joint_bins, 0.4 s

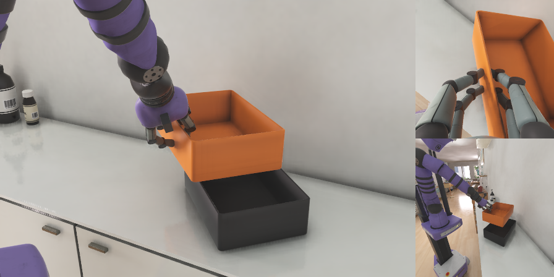R joints 32 22 70 132 21 6 12, 420 308 1009, 27 60 -76, 96 -12 25, 0, tips 18 -6 145, 18 7 147, -18 6 146, -18 -8 146. Torso joints 524. Camera 257 -518 1362, 25 88 -40, 96 -28 -1

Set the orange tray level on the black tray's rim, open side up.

137 142 114 123 118 129 118 0 128 128 128 128 128 128 128 128 128 128 128 128 128
